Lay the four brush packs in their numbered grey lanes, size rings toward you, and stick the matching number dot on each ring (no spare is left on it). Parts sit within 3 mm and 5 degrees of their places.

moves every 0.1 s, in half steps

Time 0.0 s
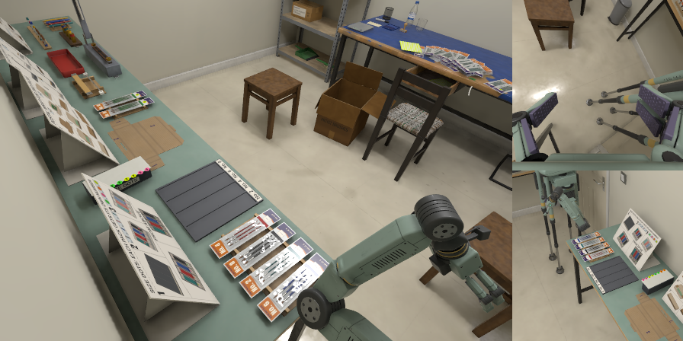C544 R633661330560578485522466409120e553692327

hold
Re480488488
Re453466469
Re439450457
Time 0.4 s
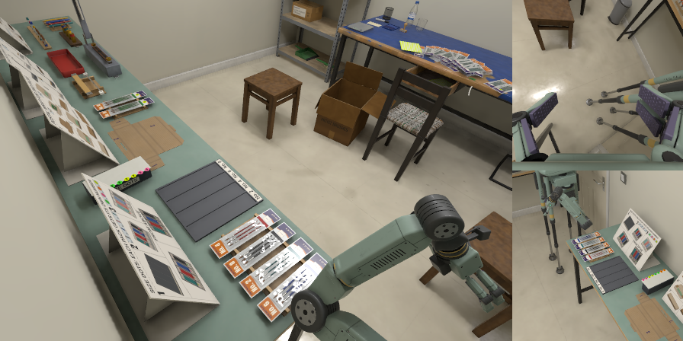C544 R633661330560579485522466409120e548688324

Re435444449
Re441438447
Re449438447
Re453430443
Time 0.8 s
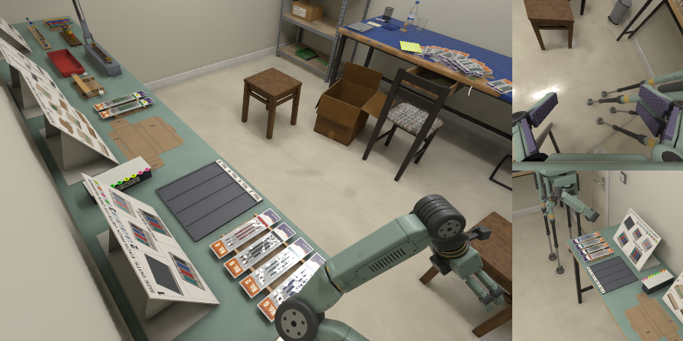C544 R633661330560579485522466409120e535675314

hold
hold
Re483460470
hold
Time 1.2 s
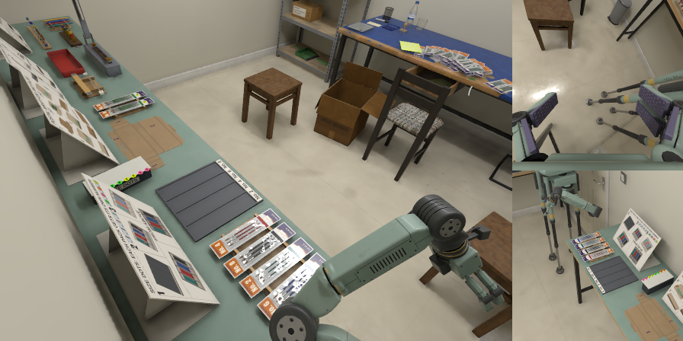C544 R633661331560579485522466409120e530666307

hold
hold
hold
hold
B500498502
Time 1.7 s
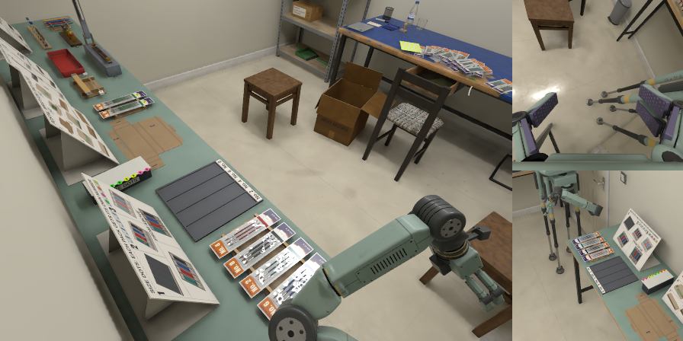C544 R633661330560578485522466409120e530665306

B500496503
B500494504
B500492505
B501491507
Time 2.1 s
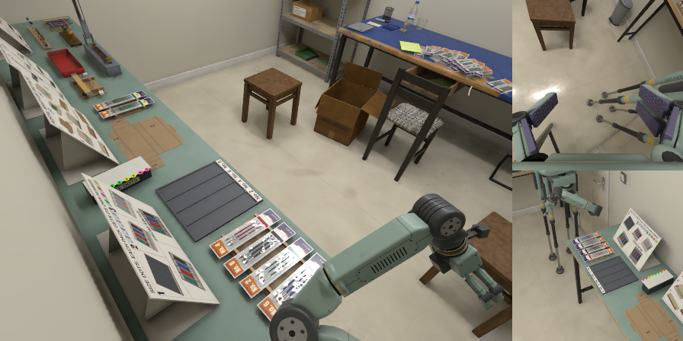C544 R633661332560578486523466409120e530665306

B501489508
R500500500 B501488509
B501486510
B501484512
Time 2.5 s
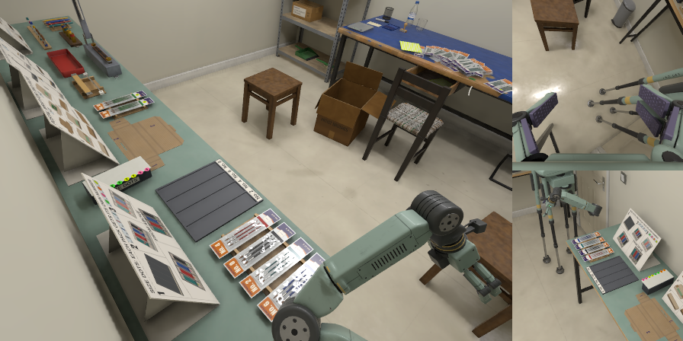C544 R633661335561578487525466410120e531665307

B500483513
B501482514
B501480515
B501478516
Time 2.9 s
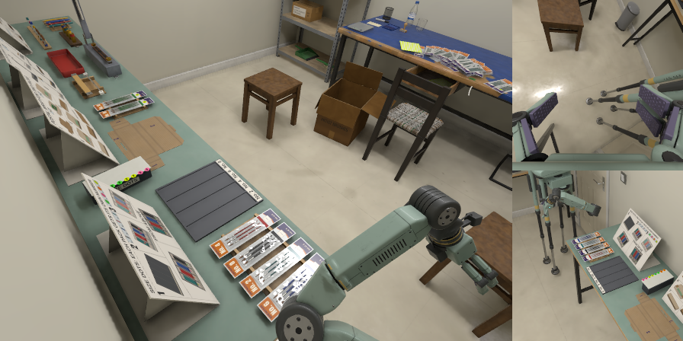C544 R634661340561578490529466411120e533665307

B501476518
B502475519
B502473520
B502472521
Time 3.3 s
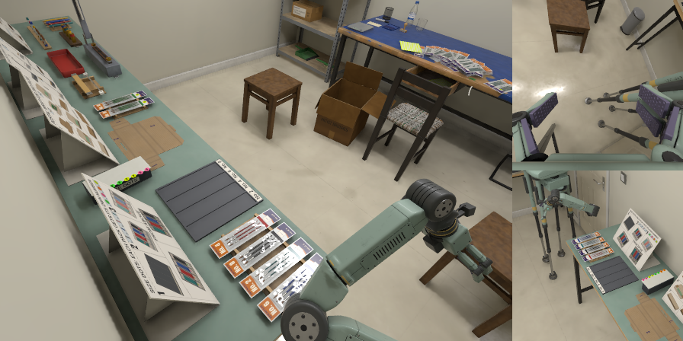C544 R634661348562578493534466412120e536665309

B502471522
B502470522
B502468523
B502466525
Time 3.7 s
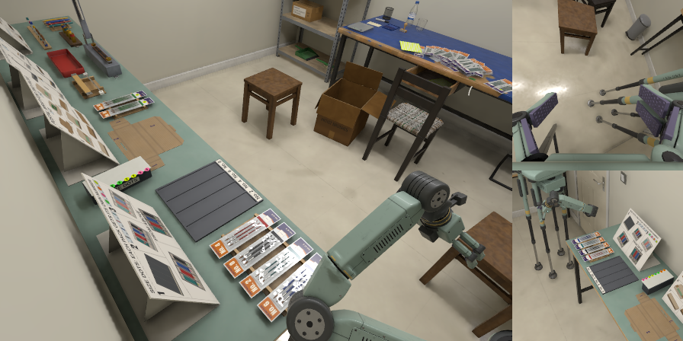C544 R634661356562578498540466415120e539665311

B502466525
B502465527
B502465526
B502463528
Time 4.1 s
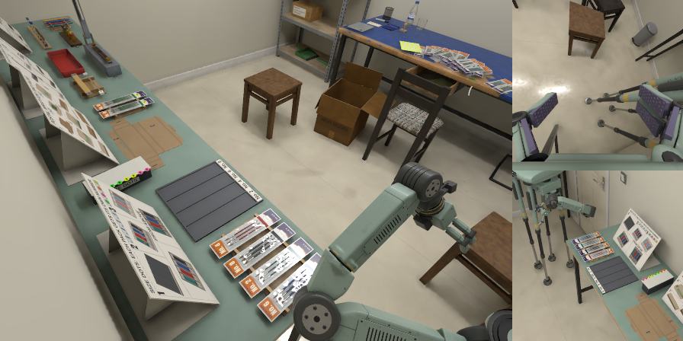C544 R634661366562578503547466418120e542665314

B503462528
B503461529
B503459530
B503458531
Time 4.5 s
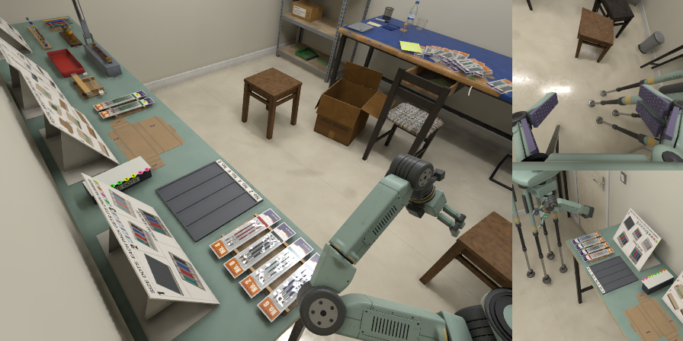C544 R632661378562578508554466423120e545665317

B503458531
B503458531
B503457532
B503457532
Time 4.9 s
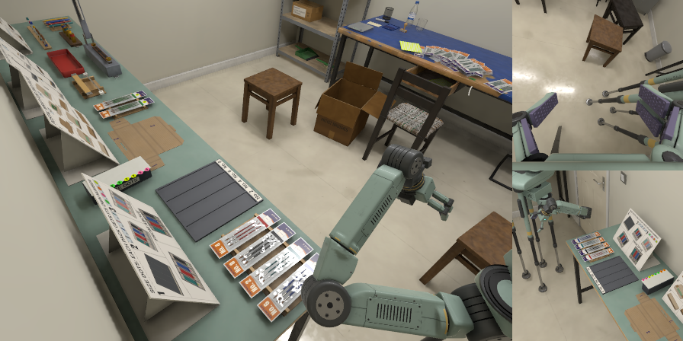C544 R629661390561578514561466428120e548665321

B503455534
B503455534
B503456533
B503455534
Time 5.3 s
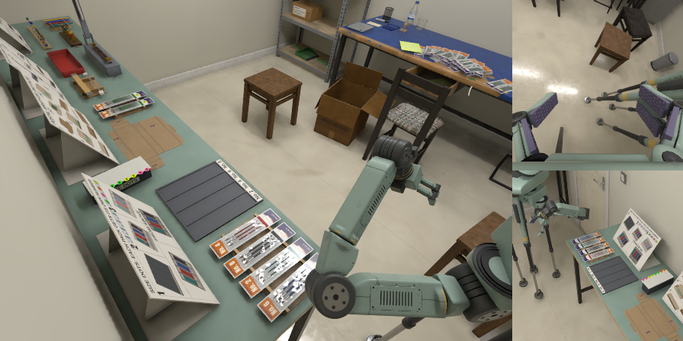C544 R625661402559578520568466435120e551665325

B504453534
B504454534
B503454534
B503453535
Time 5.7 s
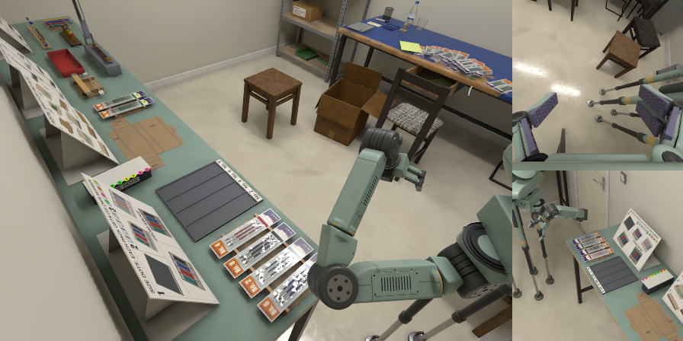C544 R619661414556578526574466443120e554665330

B503454535
B504453535
B504454534
B503454534
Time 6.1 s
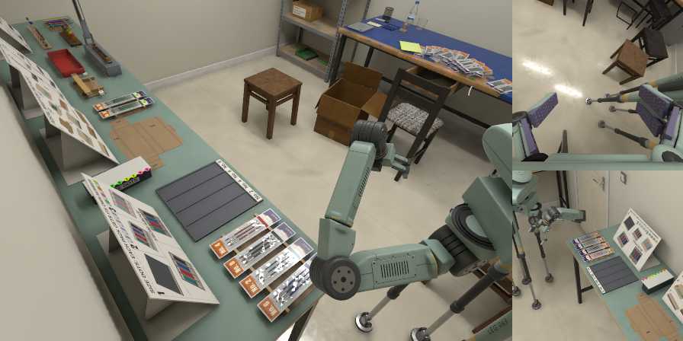C544 R611661426553578532580466451120e556665335

B503454534
B503454534
B503455534
B503455533
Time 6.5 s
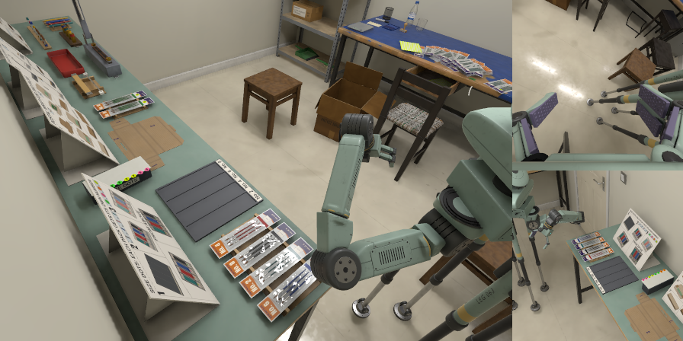C544 R603661436550578537585466459120e558665340

B504455534
B504455533
B503456533
B503456533
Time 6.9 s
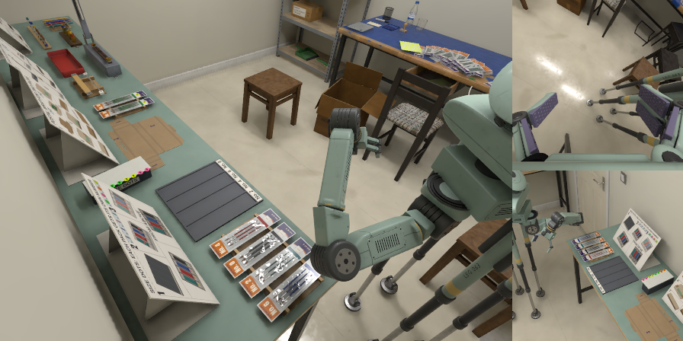C544 R594661445546578542588466468120e559665346

B503457532
B503458531
B503459531
B503460530
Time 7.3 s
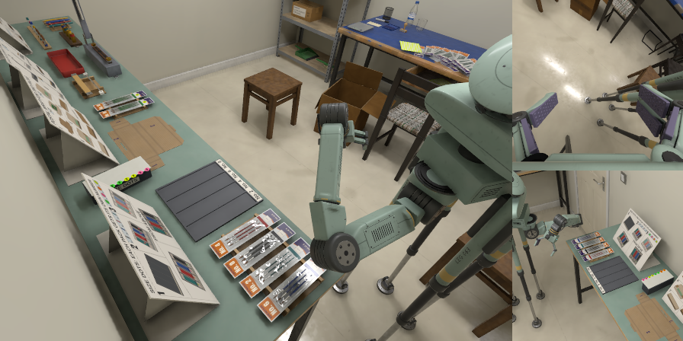C544 R585661453541578546591466477120e559665351

B502461529
B502461529
B503463528
B503464527
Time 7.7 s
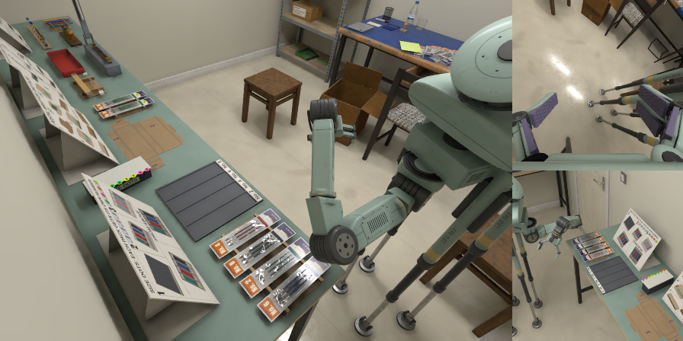C544 R576661460537578550593466485120e559665355

B502464527
B502465526
B502467524
B502467524
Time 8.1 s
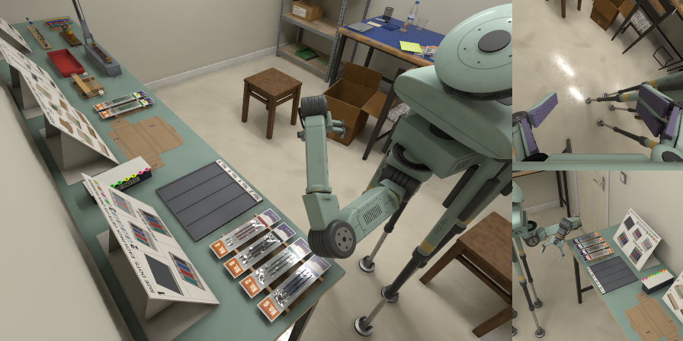C544 R567661465533578553594466492120e559665359

B502469523
B502471522
B502472521
B502473520
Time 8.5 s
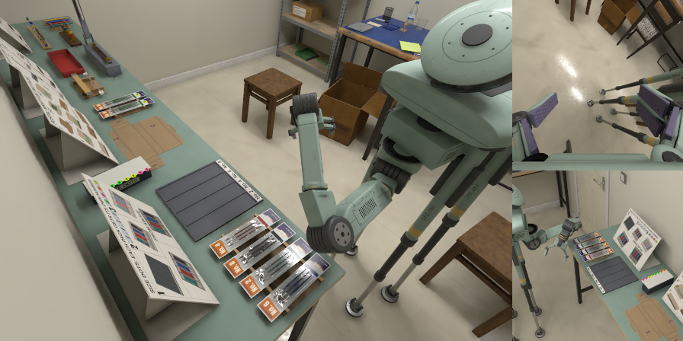C544 R559661468529578555594466499120e558665363

B501474519
B501476518
B501478516
B501480515
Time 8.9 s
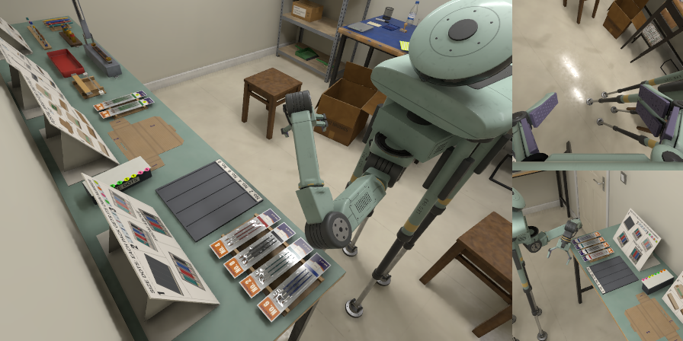C544 R553661471526578556594466504120e557665366

B501481515
B501482513
B501484511
B501485511
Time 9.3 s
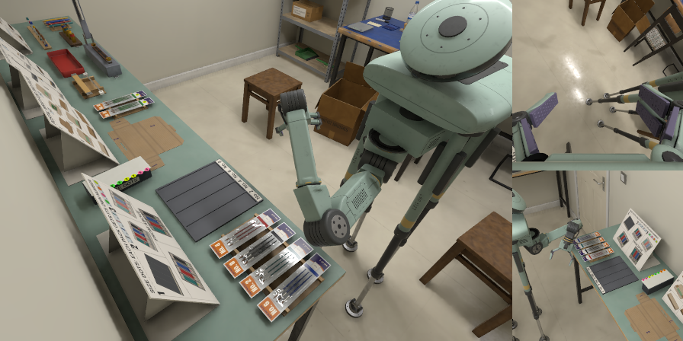C544 R548661473524578557594466508120e557665368

B501487510
B501488509
B500490507
B500492506
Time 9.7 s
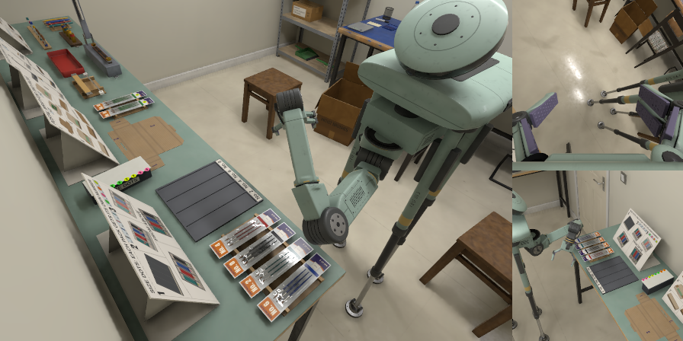C544 R545661474523578558593466510120e556665369

B500494505
B500496503
B500497502
hold
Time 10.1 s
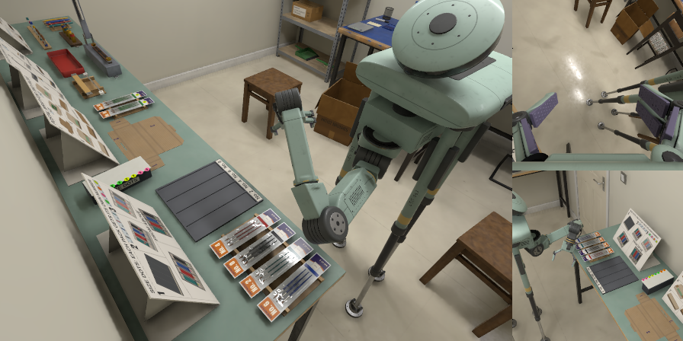C544 R543661475522578558593466511120e556665369

hold
hold
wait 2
R504496502504500498500e506498496
R508492504508500496500e514496490
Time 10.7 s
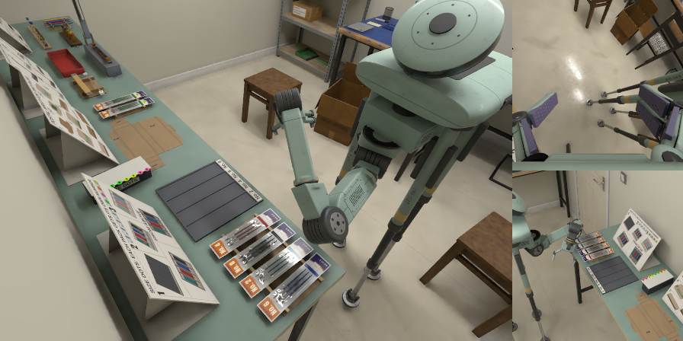C544 R544661475522578559593465511120e557664369

R512488506512498494500e520498486
R514484508514496492500e524500483
R514478510518496490500e530494481
R516472514524494489500e538496477
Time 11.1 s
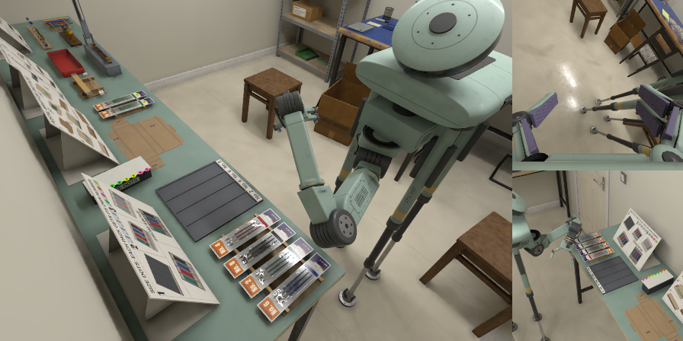C544 R547657477525570567591459509120e562663366

R516464514528492487500e547496473
R512456512532488485500e557490471
R506450512538484483500e565496469
R496442508540478481500e571498469
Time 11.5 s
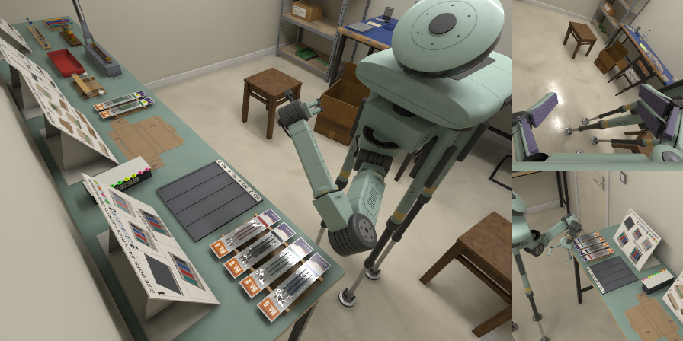C544 R549648480525549583585447506120e573661360

R484436504542472481500e579492472
R468432495544466481500e583490476
R452430483546460479500e586492480
R435432467548452477500e598490482
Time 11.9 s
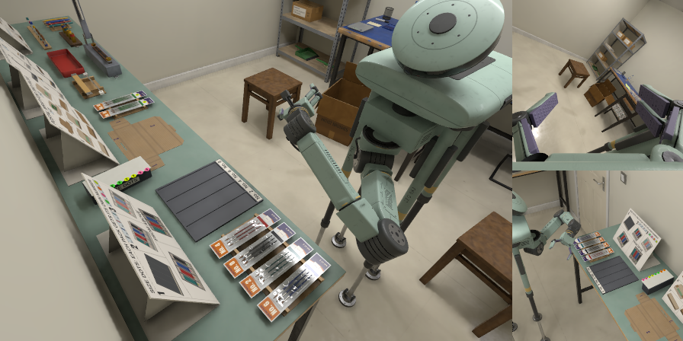C544 R543633479507516598574433506120e591659354

R419442446546444477500e602490488
R404450422544434477500e608490494
R398468398541430475500e608492500
R393492368539422471500e614490508
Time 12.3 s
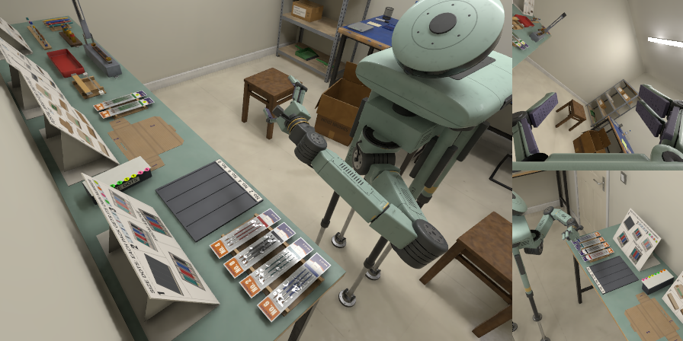C544 R523623463462488592556418512120e614656352

R399516344535418469500e614490514
R414530330524418477500
R428532324512420488500e562528511
R442538327498422494500e534550505
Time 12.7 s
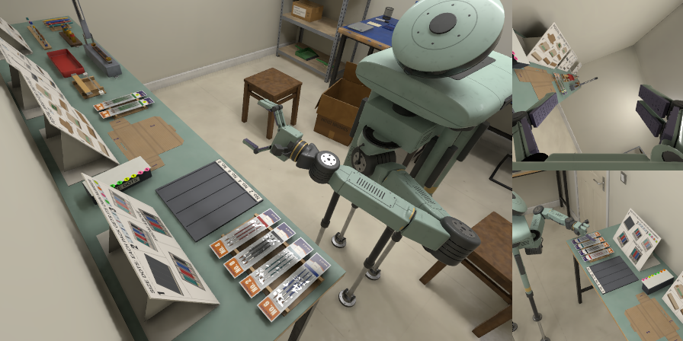C544 R503627428416483551532407521120e633657355

R456558329486426488500e524556502
R475578339480434478500e516556504
R495598354481442466500e516560504
R511612374477452456500e512556504
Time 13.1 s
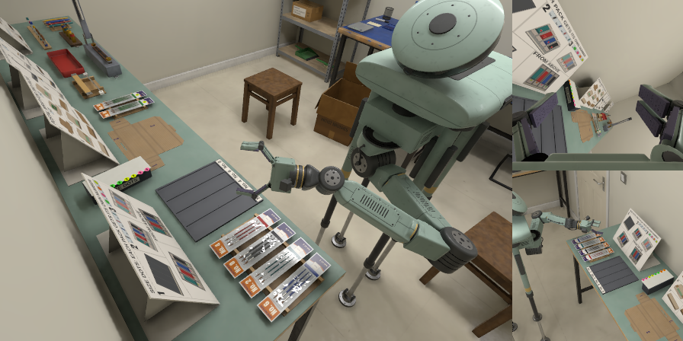C544 R497644393400501505501409541120e638669356

R516598414473470451500e496536500
R509562464467488451500e468502489
R500524504463504451500e442468481
R508510506465510453500e444460485
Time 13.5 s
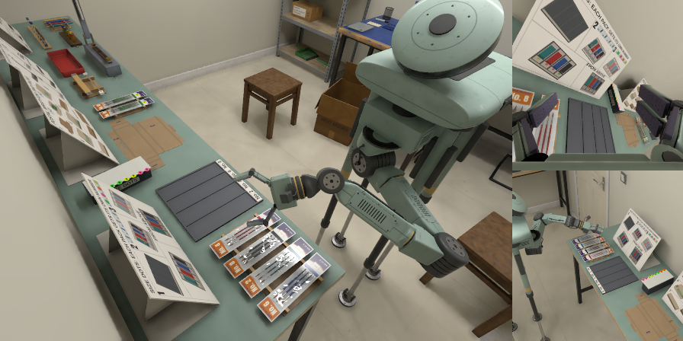C544 R499658383407534490467428561120e632671354

R531518471471504455500e474476493
R553532435475496455500e500492500
R566538423481492456500e510500502
R569536429485492458500e514498504
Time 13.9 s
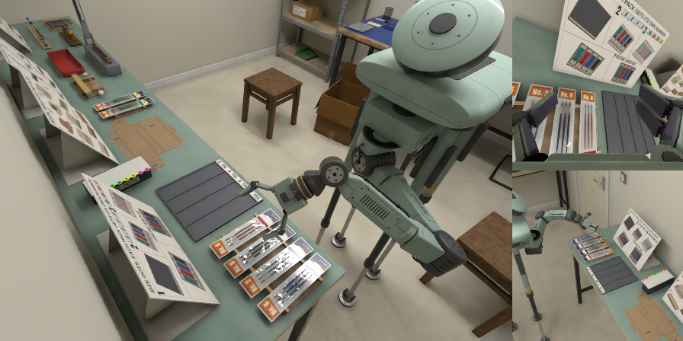C544 R509664372423560480447455572120e631669354

R569532441489496462500e516498504
R565526453493498466500e512496504
R563522461495500468500e510498504
R555514471497502472500e510494502
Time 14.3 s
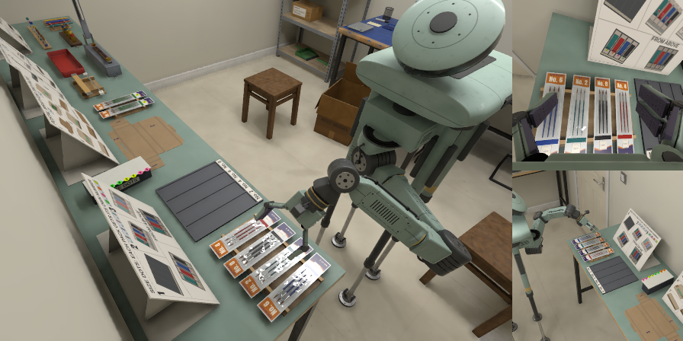C544 R523670361441577475437476574120e635669355

R546514477498502476500e506498502
R536510483498502482500e502500500
R528506489498502486500e504498502
R518504492500500492500e500496498
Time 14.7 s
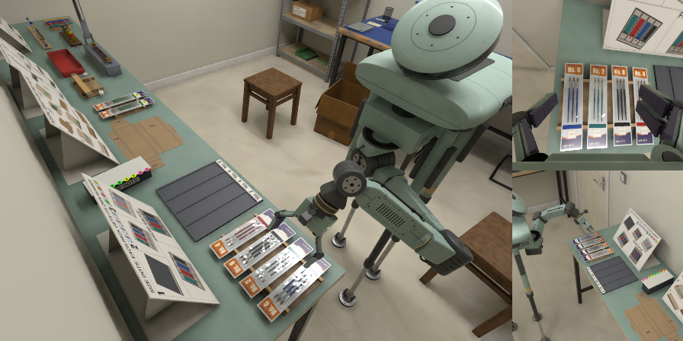C544 R532673357452584475436486576120e636670355

Re500496502
hold
hold
hold
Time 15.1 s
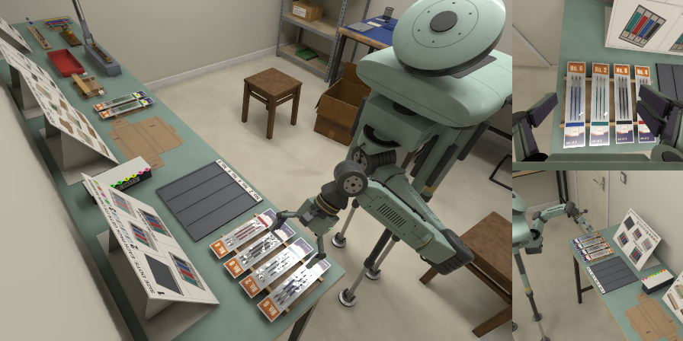C544 R533673357453585475436487576120e636670355

hold
R494514502500500500460
R488534506500502498460
R482552510498502498460
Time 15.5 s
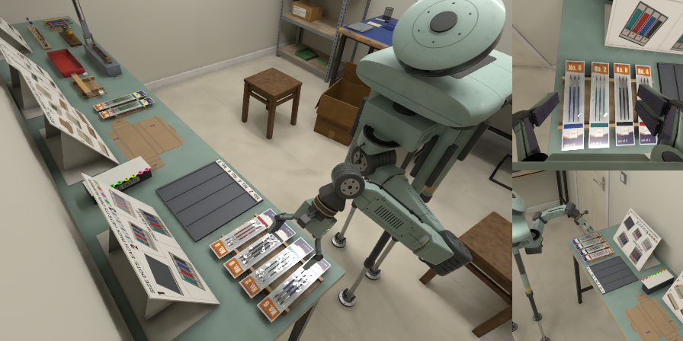C544 R532676357453585475436487576114e636671355

R478562514498502500460
R480556514500502500460
R484542510500502500460
R490528506
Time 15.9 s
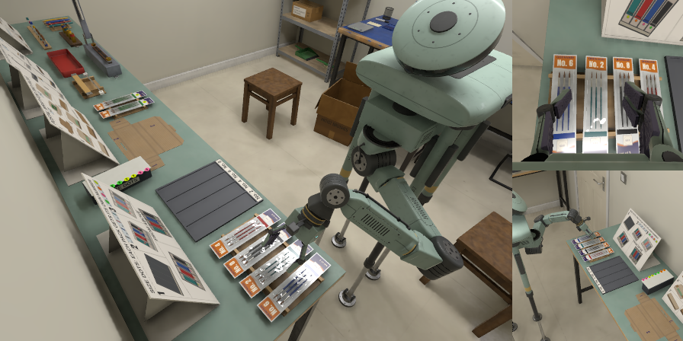C544 R527688360453585475437488577080e634678355

R494516504
hold
R498502500
hold
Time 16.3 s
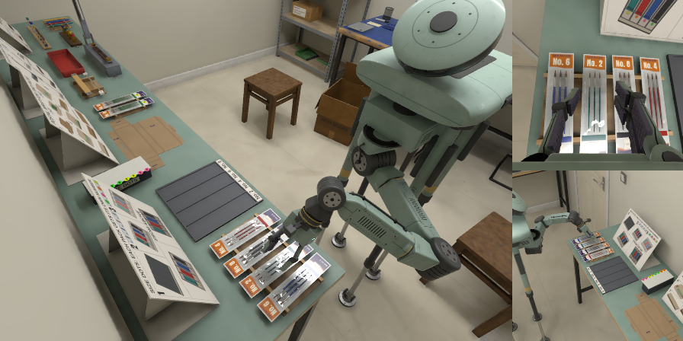C544 R527690360453585475437488577058e633679356

R500500500
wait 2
R502514500
R504528500500502500500
R504534500
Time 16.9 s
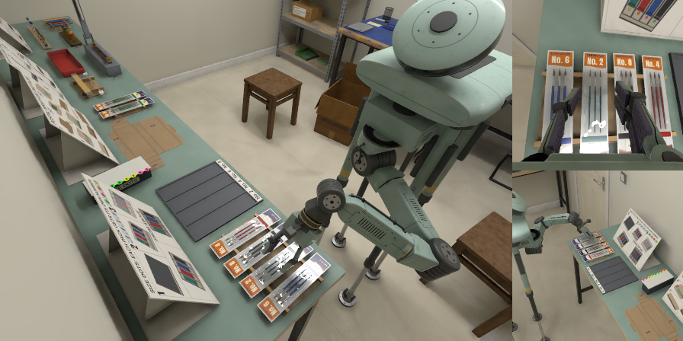C544 R527693360453585476438488577058e634682356

R502530500
R502528502
R500526502e512512502
R500520500
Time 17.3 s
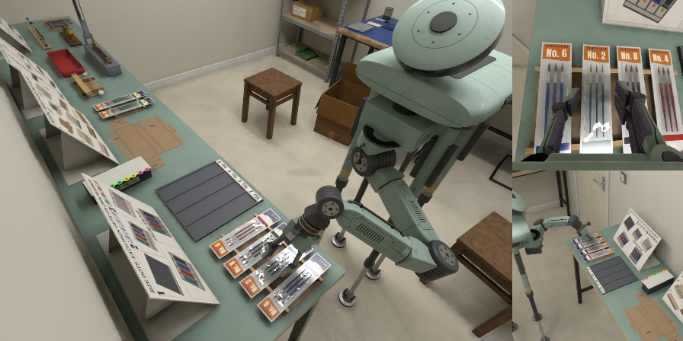C544 R527700360453585476438488577058e636686357

R500512500
R500506500
hold
hold
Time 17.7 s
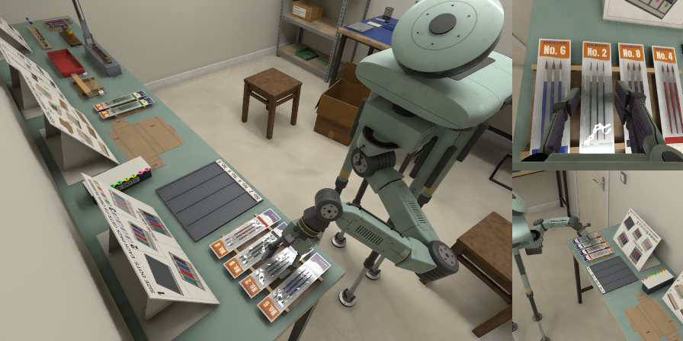C544 R527702360453585476438488577058e637686358

R500500500500500500478
hold
hold
hold
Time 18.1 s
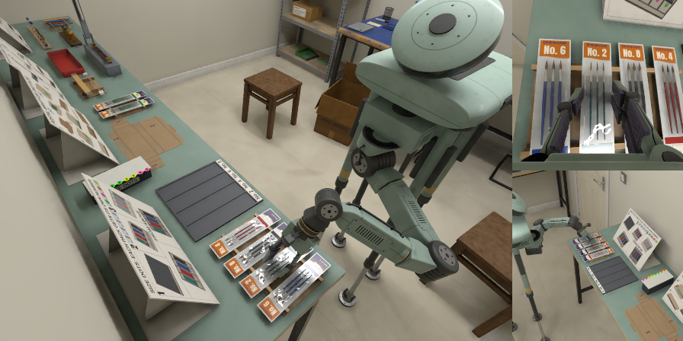C544 R527702360453585476438488577044e637686358

hold
hold
hold
hold
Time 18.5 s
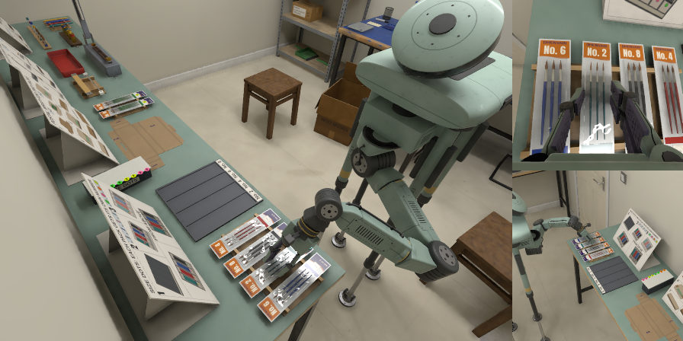C544 R527702360453585476438488577043e637686358

R500478502
R494458508
R469460531
R445476557500498500500
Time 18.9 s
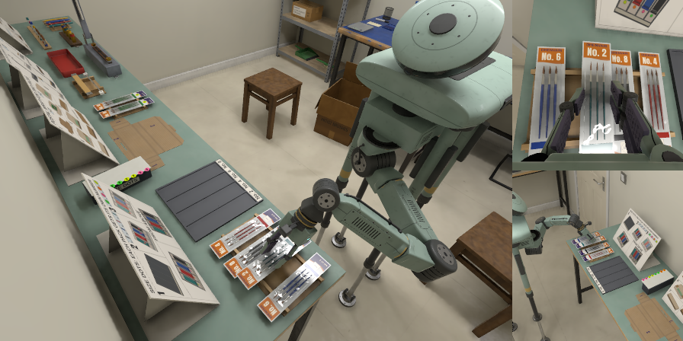C544 R523695365453585476438488577043e632682355

R431492571
R426500576
R424504576
R426504578e396474498
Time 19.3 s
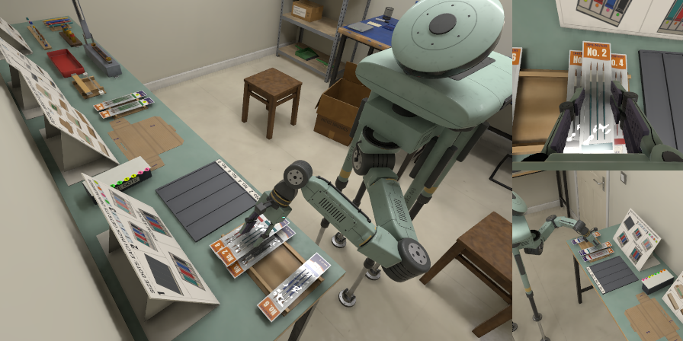C544 R507695382454585475437488577043e609676352

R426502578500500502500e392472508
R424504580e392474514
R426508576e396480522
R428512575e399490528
